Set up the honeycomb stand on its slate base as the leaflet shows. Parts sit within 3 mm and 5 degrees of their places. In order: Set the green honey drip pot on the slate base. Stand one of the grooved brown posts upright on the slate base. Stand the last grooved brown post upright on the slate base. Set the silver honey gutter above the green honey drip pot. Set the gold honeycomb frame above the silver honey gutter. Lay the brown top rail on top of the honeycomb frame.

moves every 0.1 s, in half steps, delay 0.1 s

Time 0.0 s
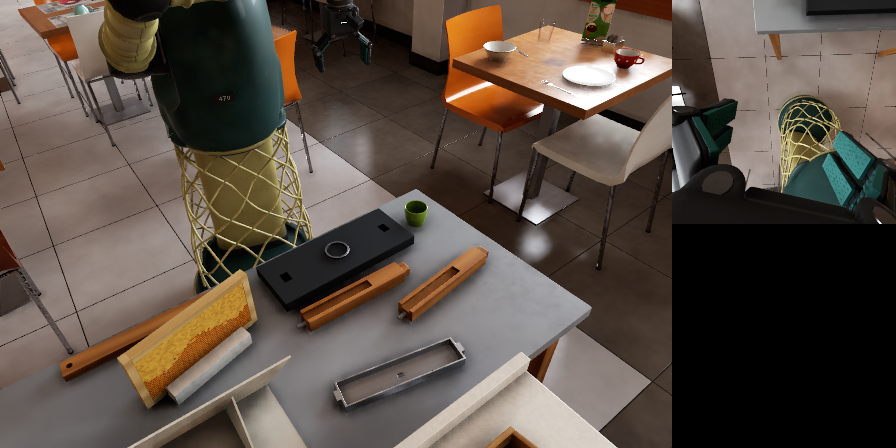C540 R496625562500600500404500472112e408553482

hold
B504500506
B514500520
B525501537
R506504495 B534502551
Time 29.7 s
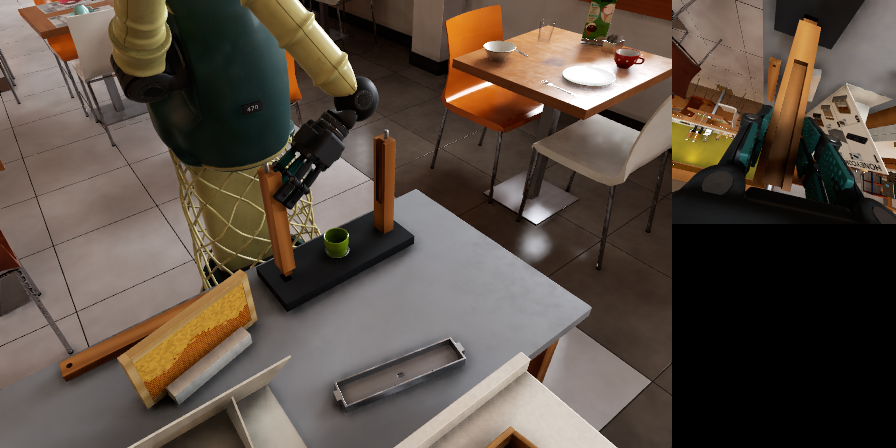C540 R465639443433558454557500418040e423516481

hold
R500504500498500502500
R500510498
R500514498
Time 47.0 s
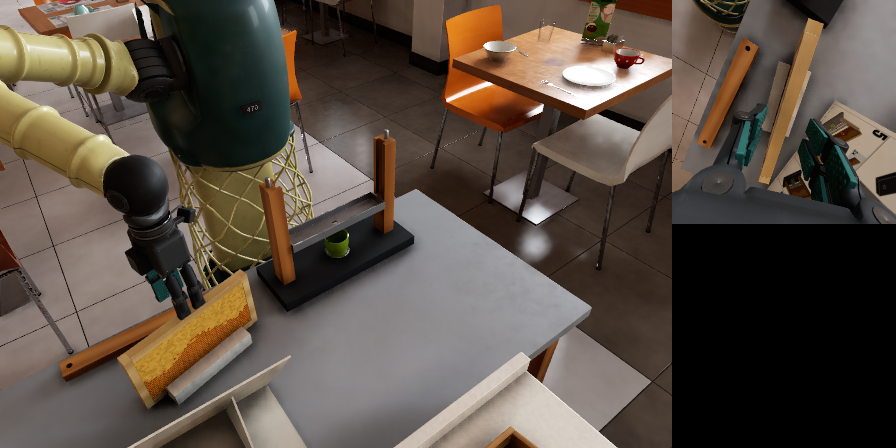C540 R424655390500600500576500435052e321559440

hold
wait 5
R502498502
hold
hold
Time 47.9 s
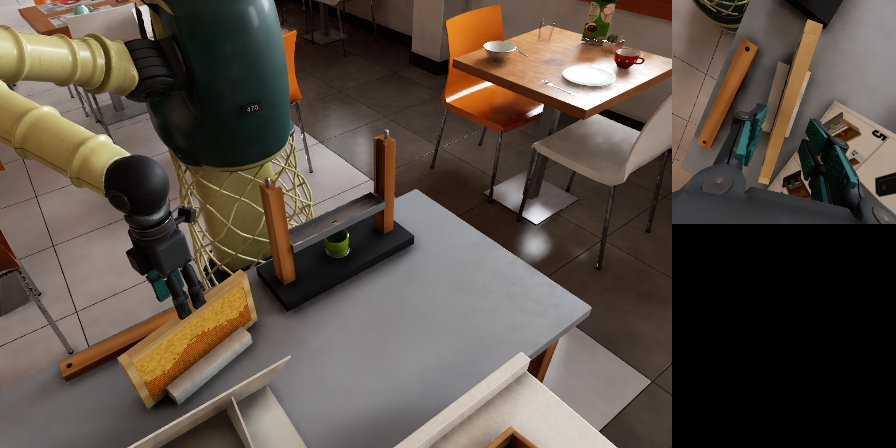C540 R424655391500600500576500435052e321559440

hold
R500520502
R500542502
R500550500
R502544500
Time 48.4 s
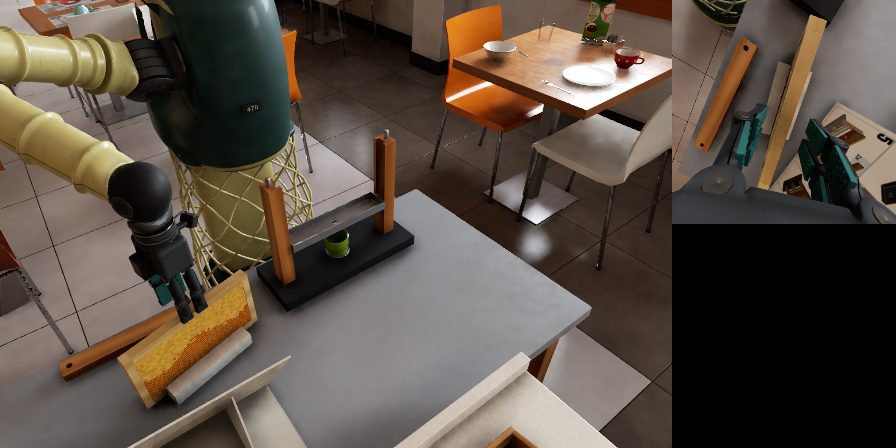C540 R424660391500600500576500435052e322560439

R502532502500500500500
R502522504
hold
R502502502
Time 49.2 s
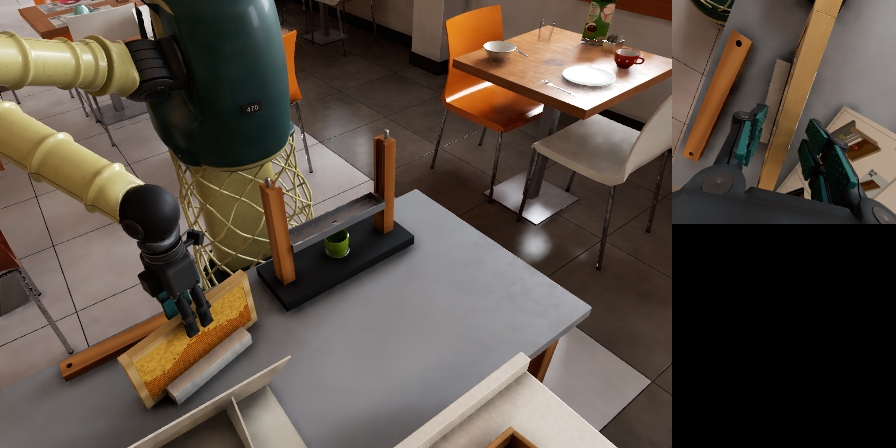C540 R424668391500600500576500435048e324563437

R502498502500500500480
hold
hold
R502488500
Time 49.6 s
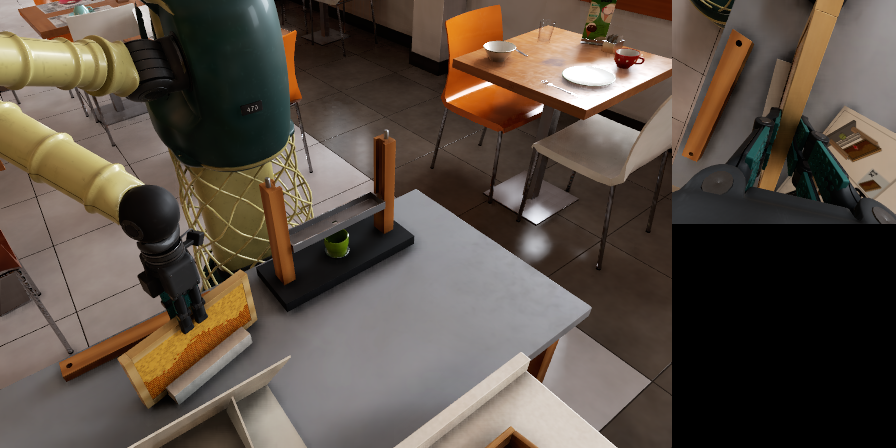C540 R424668391500600500576500435019e324563437

R500468500
R500450500
R502444502
R502456502
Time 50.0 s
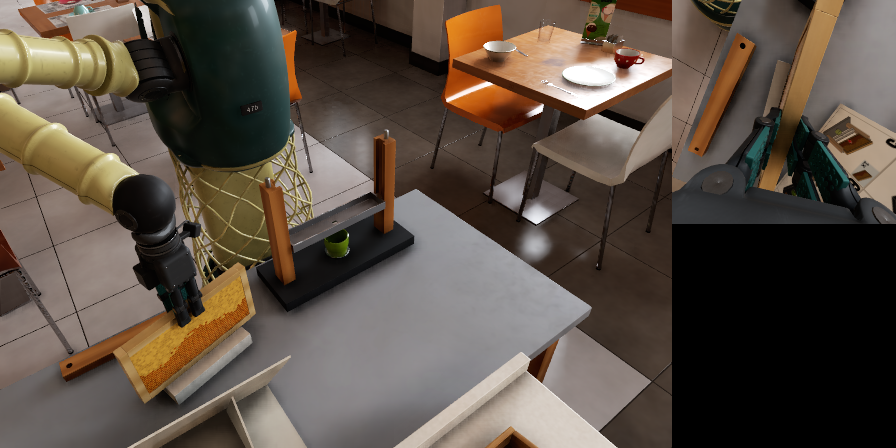C540 R424662391500600501576500435019e323561438

R502470502
R500484502
R500490502
hold
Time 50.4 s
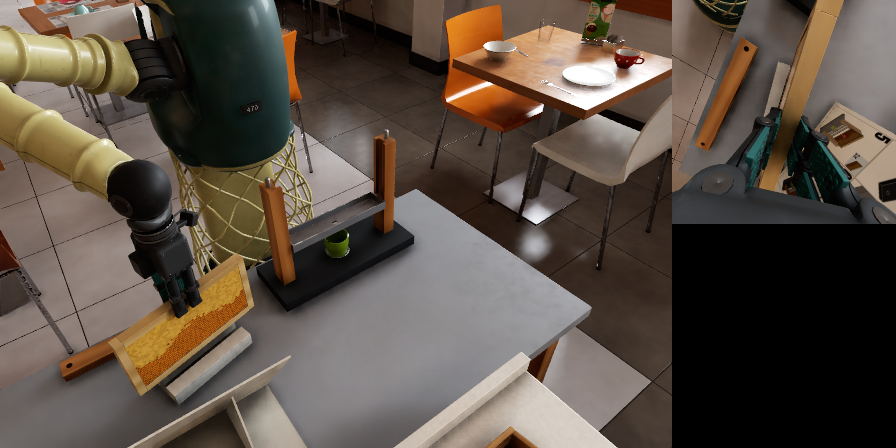C540 R424657391500600500576500435019e322559440

hold
R502464502
R504430502
R507404505498502500500e492476517
R509396509e494472521
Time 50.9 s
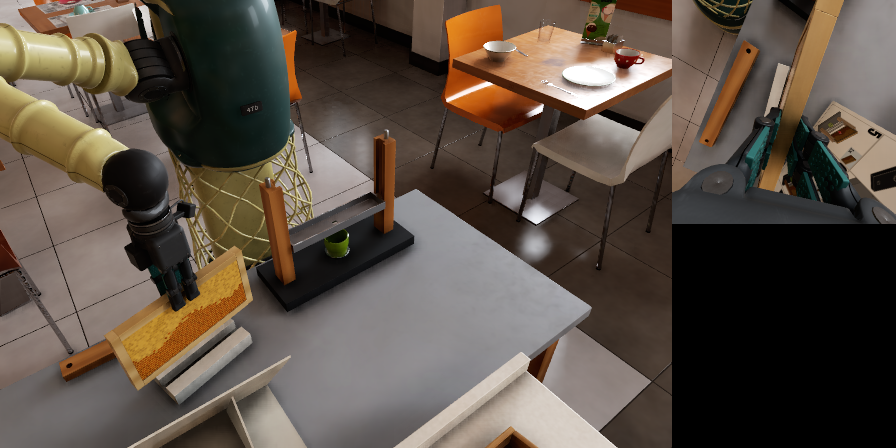C540 R424650391500600501576500435019e321557442

R511394513500504500500
R516394518500506502500
R521394524498506502500
R527396529496506500500
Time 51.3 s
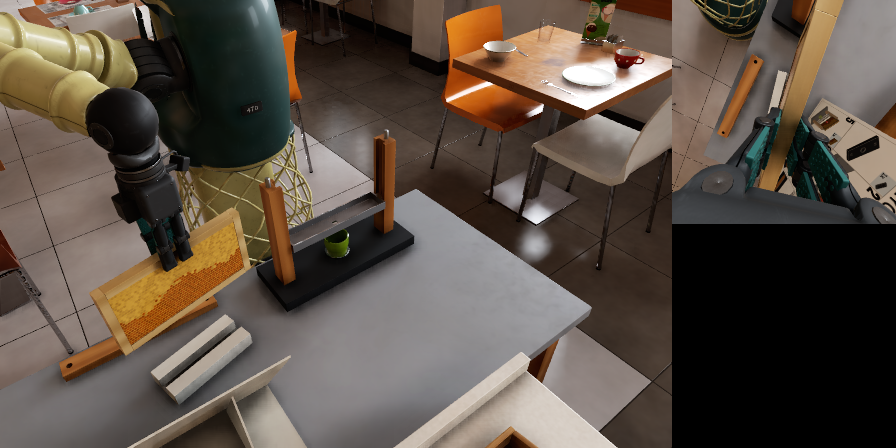C540 R426628393499600501573501432019e321549446

R534400535496506500500
R538404538498506502500
R545410546498506502500
R548414551498506502500
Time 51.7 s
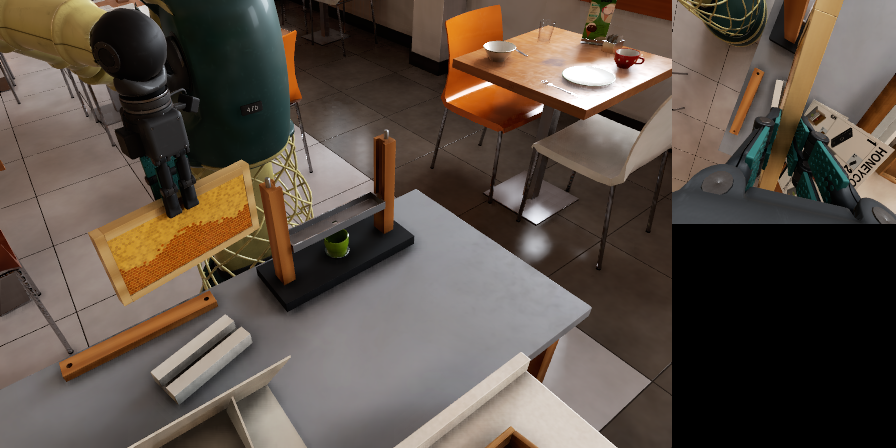C540 R433607400498600499570500429019e326539452

R550420557498506500500e534458521
R557426560498506500500
R559438562498506502500
R563446568498506502500
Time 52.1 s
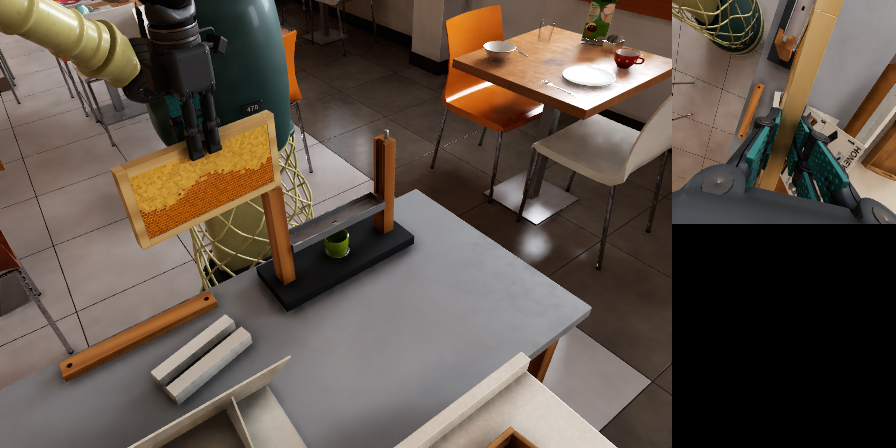C540 R444590412497600498566500425019e334529457

R568452571498506500500
R570460571498506500500
R570474571498508500500
R572484575498508502500e561470522
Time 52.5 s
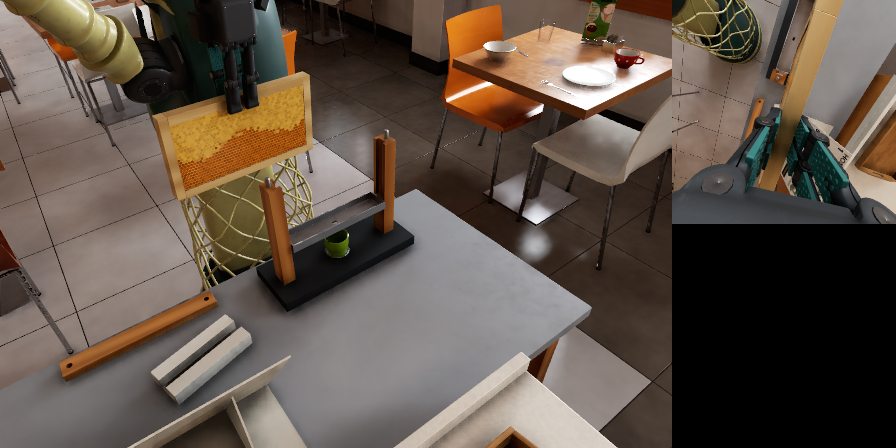C540 R459580428496600497563500422019e346519464

R574492577498506502500
R574500575498504500500
R572510575500504500500
R568522575
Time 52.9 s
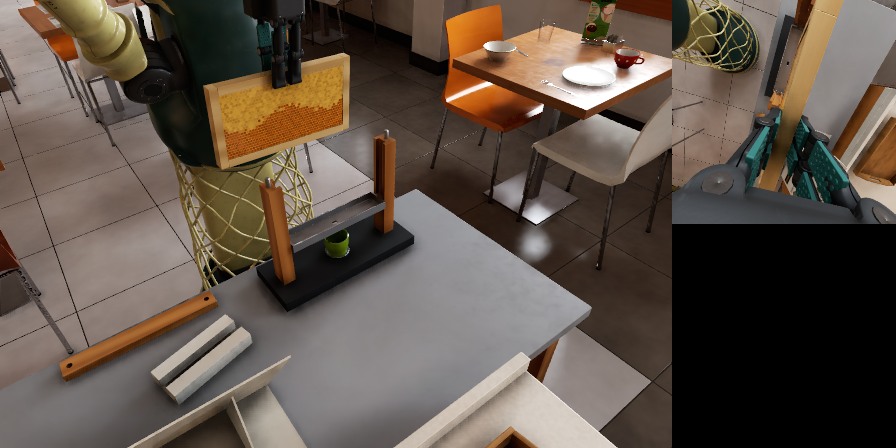C540 R475580444495600496558500419019e360512469

R561536566498502500500
R550544553
R534544535
R518540518
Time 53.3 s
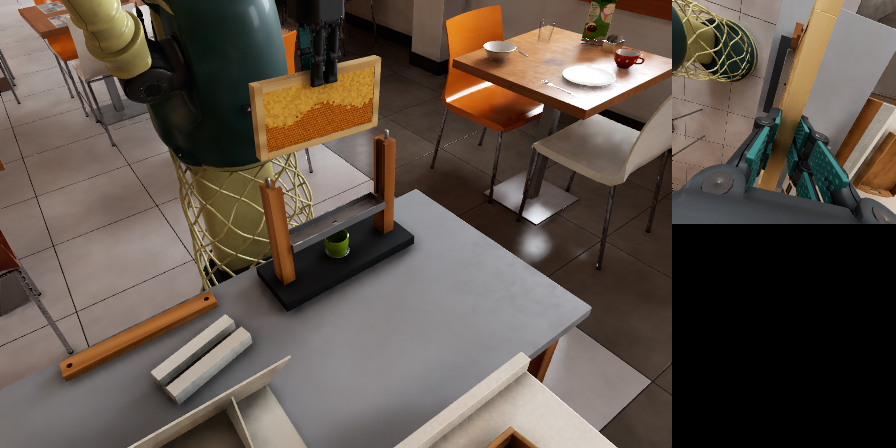C540 R488587459495600495557499418019e373509473

R507530507
R502516504
R500504502
hold
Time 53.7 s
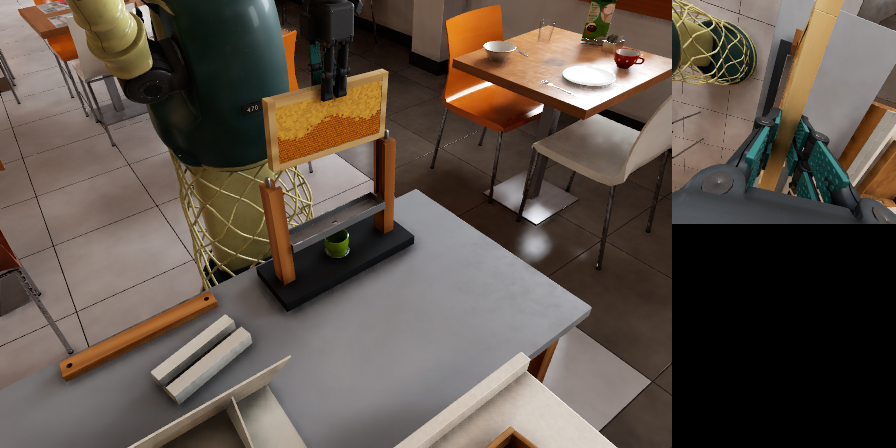C540 R491595461495600496557499418019e377509472

hold
hold
hold
R500502502
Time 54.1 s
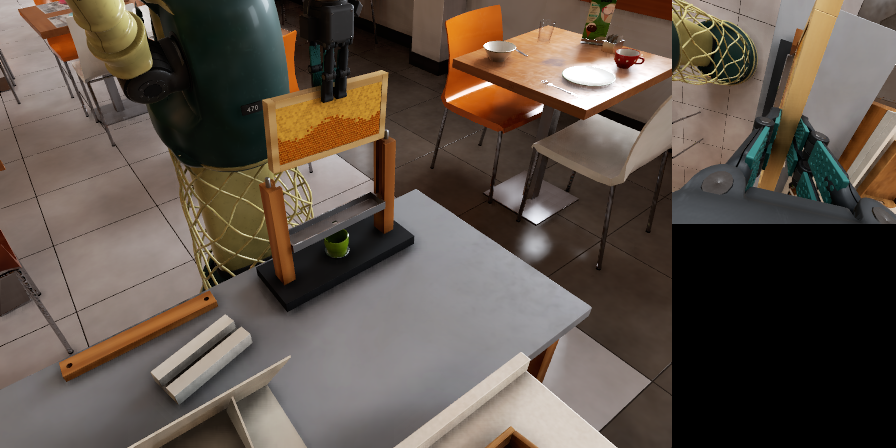C540 R491595461495600496557499418019e377510472

R498508502e499506490
R498510502e499508488
R500510500e503504494
R504508502502500500500e506504495
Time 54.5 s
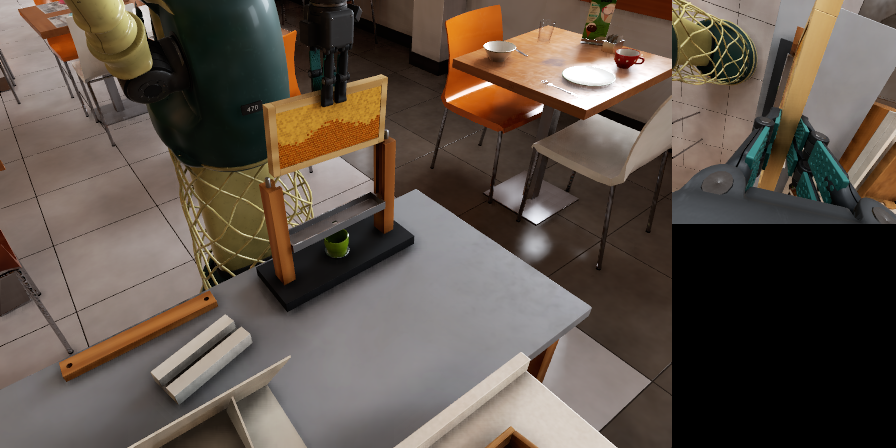C540 R491598461495600495557499418019e377511470

R506504503504500500500e505506493
R502504500504500498500e497506492
R496504496504500496500
R492506497503500494500
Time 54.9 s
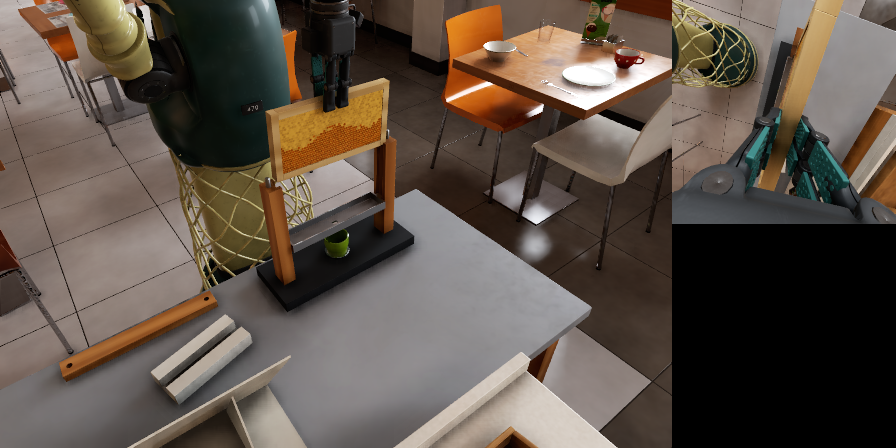C540 R491600461496600498557501418019e378512469

R492506497
R496502498502500498500
hold
hold
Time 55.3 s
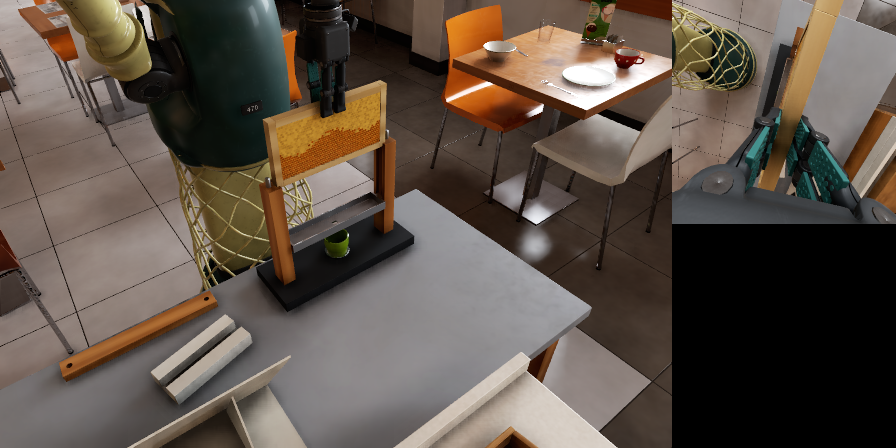C540 R490602460499600500557500418019e375513467

hold
R498516500
R496538498
R496560498
R498572498
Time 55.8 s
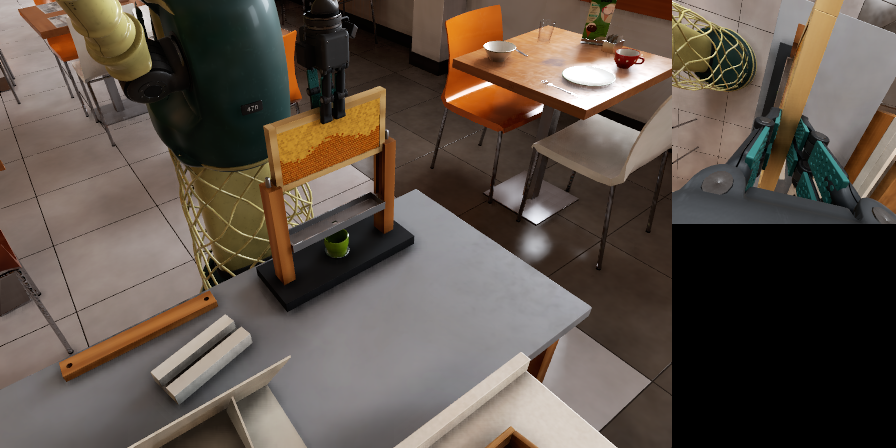C540 R490607460499600500557500418019e375514466

R500580500
R498578500500500500500
R498566500
R498548502
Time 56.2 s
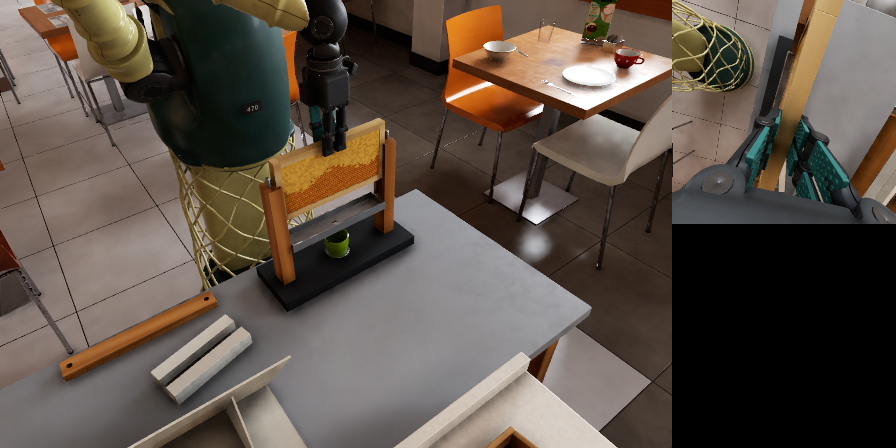C540 R490625460500600500557500418019e380518461

R500532502
R500522504
R500516504
R500516502500500500529
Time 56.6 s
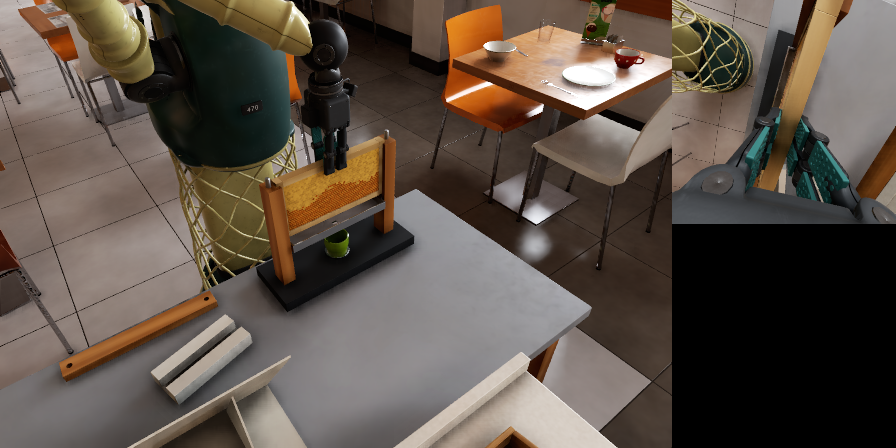C540 R490634460500600500557500418019e383520459

R500510502
hold
hold
R500500500
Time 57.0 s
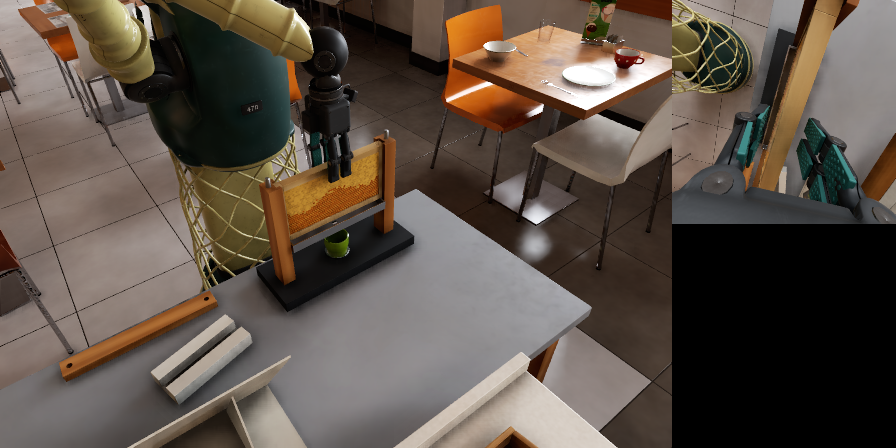C540 R490637460500600500557500418049e384521459

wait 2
R498476500
R496452498
R479436490e454490505
R457432478
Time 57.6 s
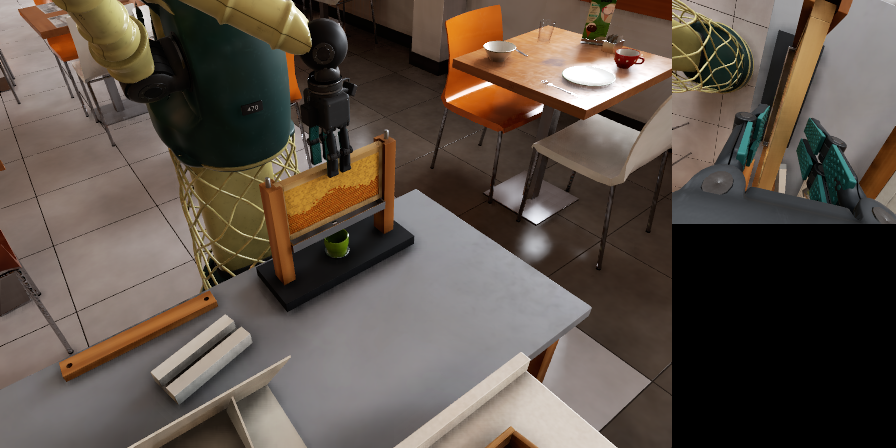C540 R489632460500600500557500418049e382519460

R432444465
R415462459
R409478457
R409490455
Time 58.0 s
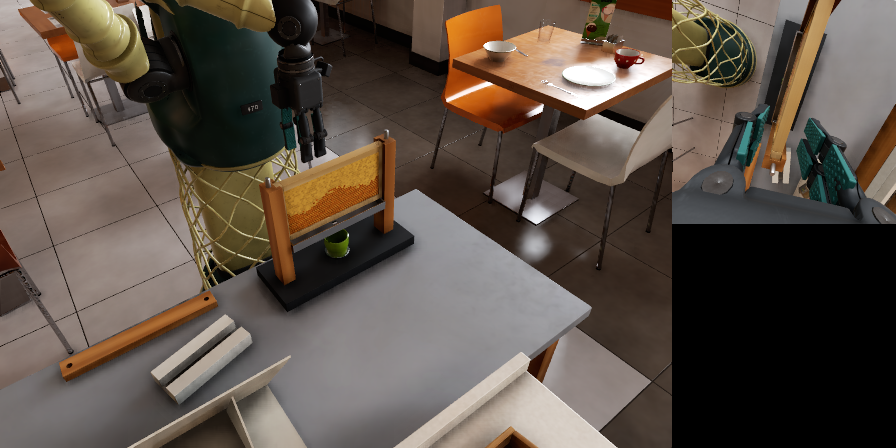C540 R475620453500600500557500418049e363518460

R407502454
R407508454500500502505e409530494
R409516453e411536493
R408520449e415538497
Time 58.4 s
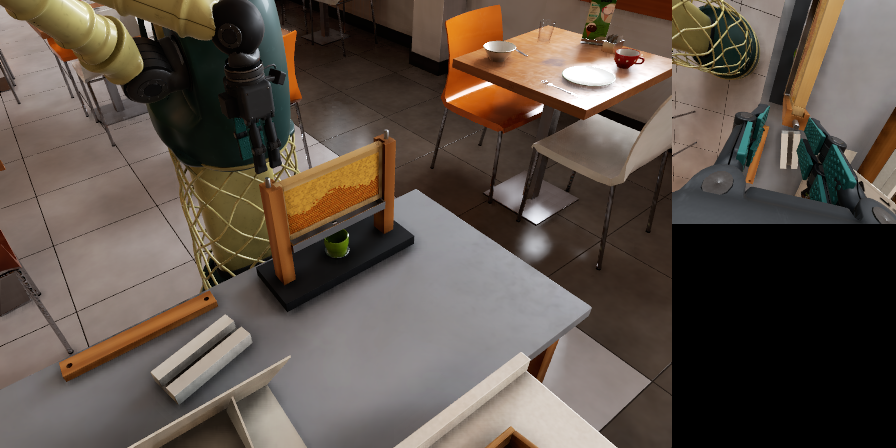C540 R455619443500600501557500418053e342523459

R410526451e417538499
R411530455e420540500
R409538455e420546500
R409542457e422550502
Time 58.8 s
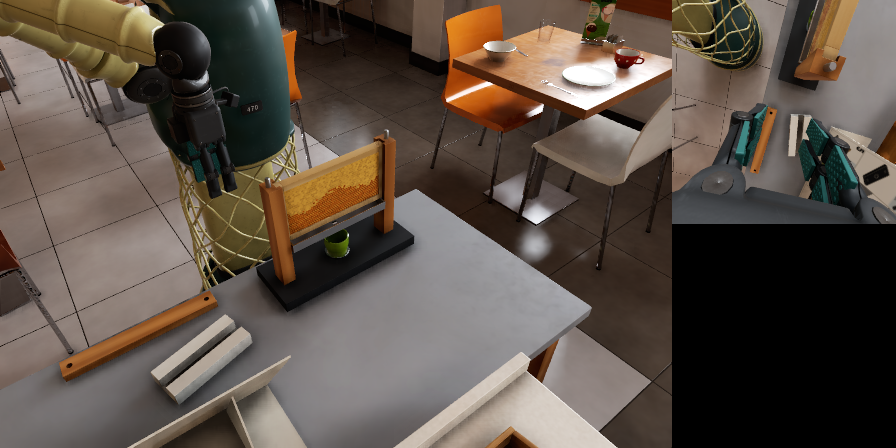C540 R435624432501600501557500418054e323533459

R413544459498500502505e428550504
R419548458
R423554460
R424560464
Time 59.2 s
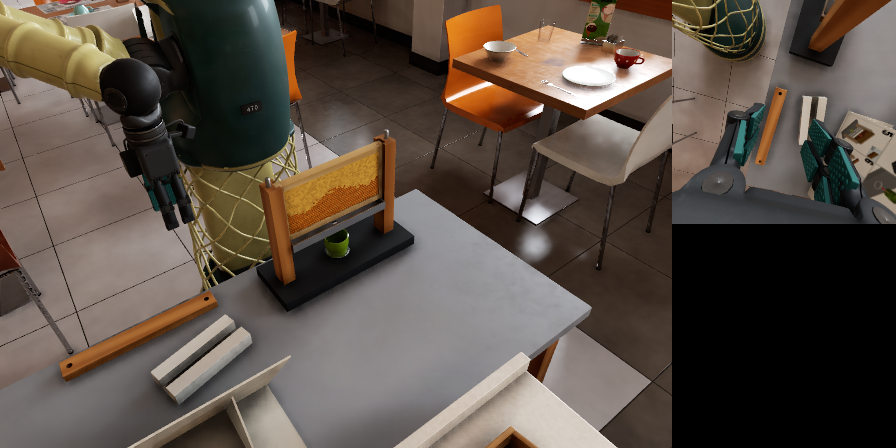C540 R416634422500600501557500418059e306545459

R428568465
R434576465498502500503
R441584470e459560496
R447588475500500502500e467558493
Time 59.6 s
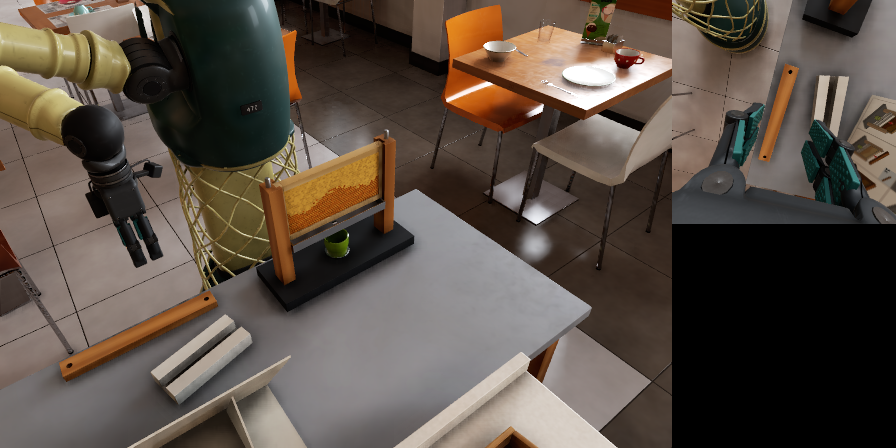C540 R400649414501600500557500418062e293557460

R456594481
R466596483
R477590488
R483580494498500500505
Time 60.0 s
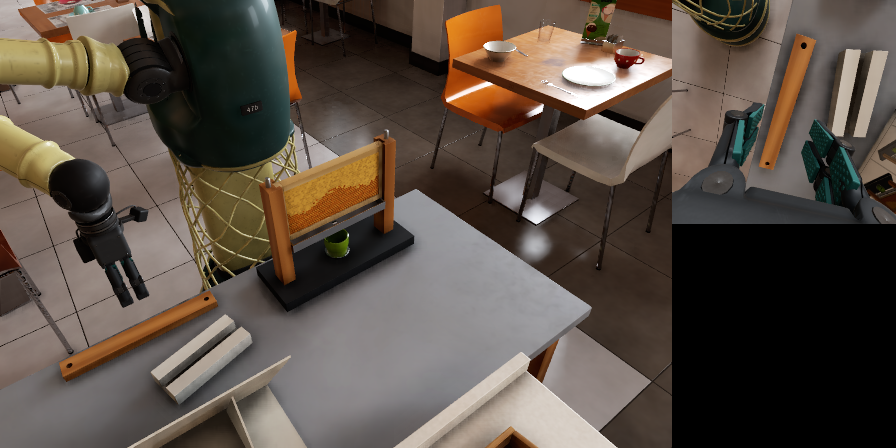C540 R390670409500600501557501418062e288569457

R492562497
R498546498
R502528500498500500497
R502518502
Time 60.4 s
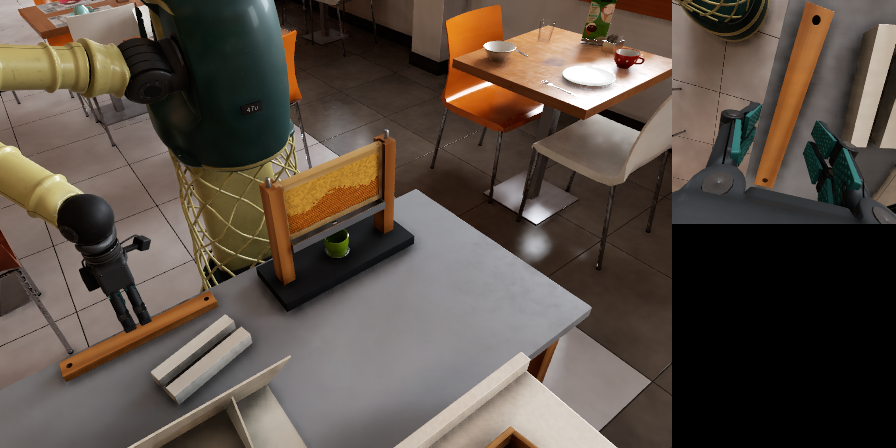C540 R387684408500600501557500418067e290573454

hold
hold
hold
hold
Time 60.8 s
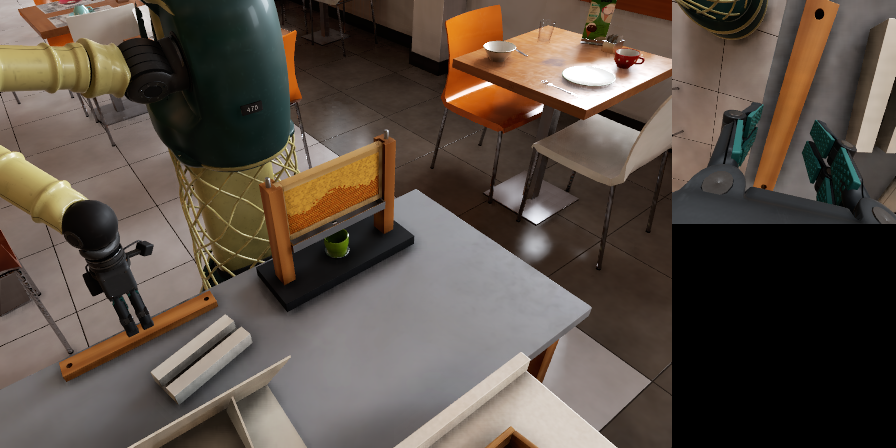C540 R388687408500600500557500418064e291573453

hold
R502520500
R504538498
R502544498
R500540498
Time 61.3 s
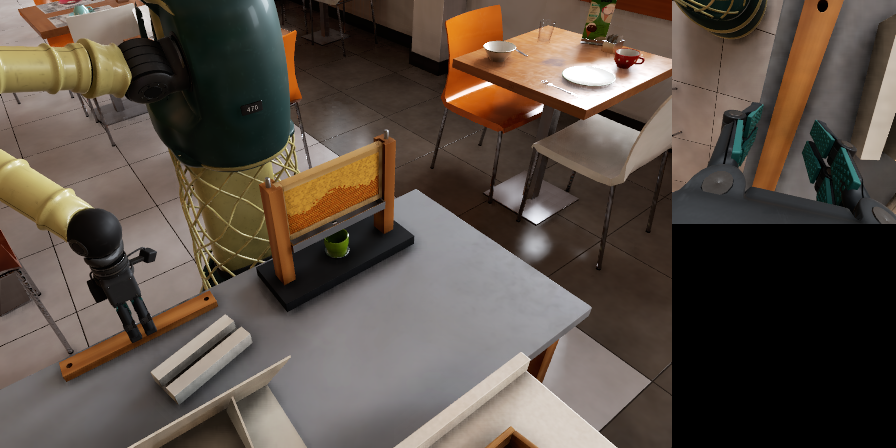C540 R388692408500600500557500418064e293574451

R500532500500500500500
R502522500
R502510500
hold
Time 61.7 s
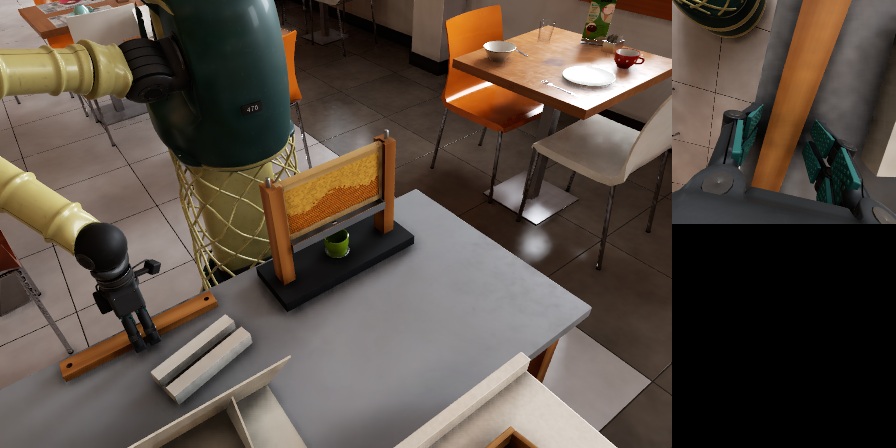C540 R388699407500600500557500418064e296575448

hold
R502500502500500500460
R502500502500500500460e496506500
R500498502500500500460
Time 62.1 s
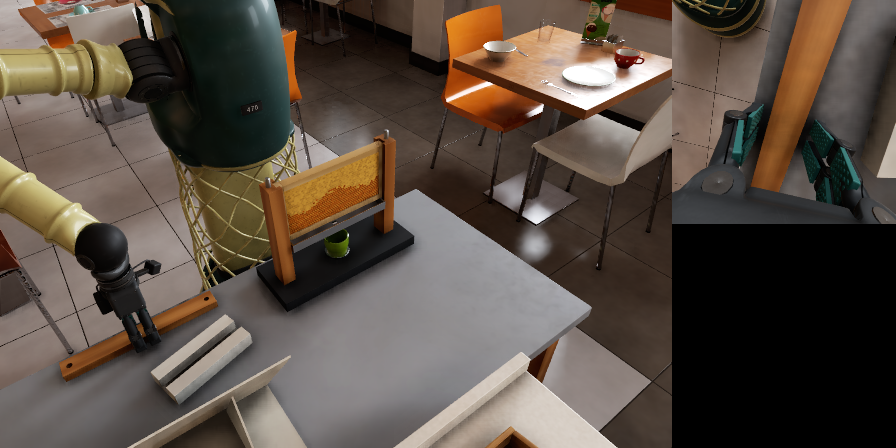C540 R388699408500600500557500418056e296575448

R500498502500500500475
hold
hold
R502488500
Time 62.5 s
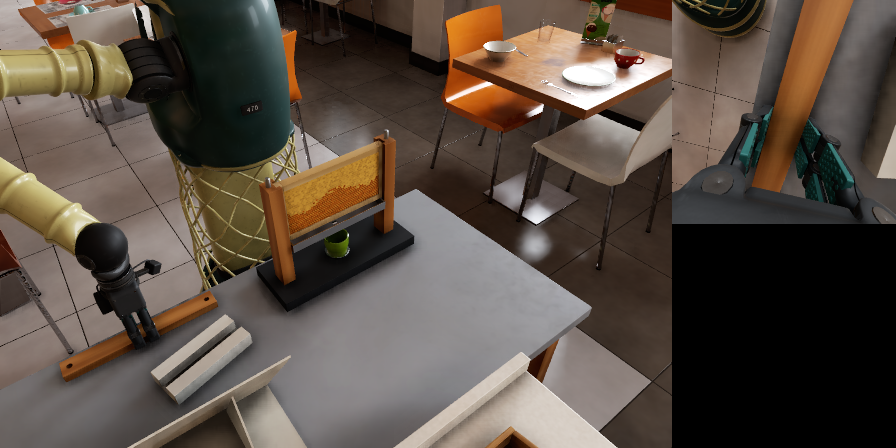C540 R388699408500600500557500418039e295576448

R502468500
R502456500
R500454500
R500462502
